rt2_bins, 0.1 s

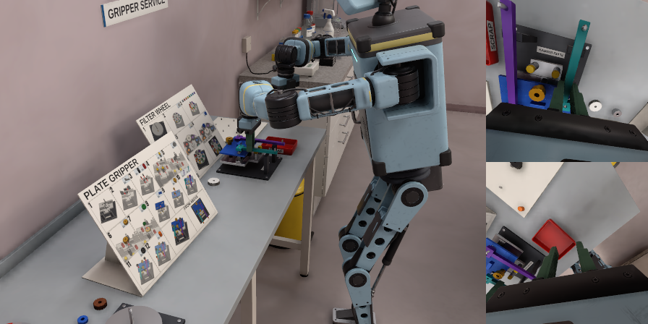R 346 -267 171, 0 0 -100, -74 -68 0, 35. L 466 10 102, 0 1 -100, 25 97 1, 13. Base. Camera 336 1596 828, 9 -89 -44, -100 -9 -1

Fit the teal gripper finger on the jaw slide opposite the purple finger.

0 128 128 128 128 128 128 173 128 128 126 128 128 128 254 128 128 128
